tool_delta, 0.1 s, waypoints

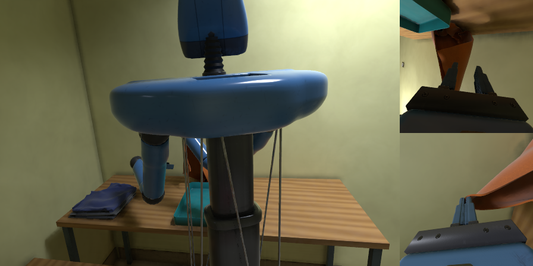R -91 363 1477, 9 31 95, -5 95 -30, 3. L -227 570 1427, 70 37 61, -65 0 76, 40. Base. Camera 746, -2 25 97, 100 7 0

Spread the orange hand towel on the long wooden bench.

R501500501500500500497 L501499500500500500500 B500500499
